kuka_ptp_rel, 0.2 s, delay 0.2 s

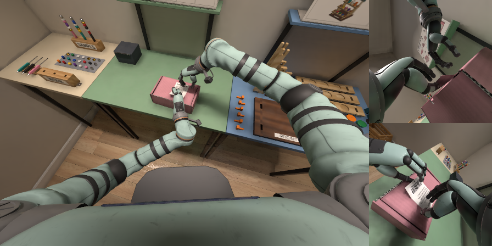R joints 66 38 -52 86 97 -72 5, 546 -39 107, 1 -1 -100, 38 93 0, 26, tips 12 20 105, 18 59 105, 3 59 105. L joints 28 7 -56 94 -50 -93 109, 505 18 97, 86 22 -46, -46 -8 -89, 14, tips 13 -26 104, 17 -52 105, 4 -52 105. Torso joints 241. Base. Camera 129 -4 546, 45 -2 -89, -4 -100 1

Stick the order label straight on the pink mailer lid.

R: PTP_REL {A1 -0.50, A2 -1.33, A3 -0.56, A4 -0.96, A5 -1.47, A6 1.02, A7 -0.24}
L: GRIP(13.3)
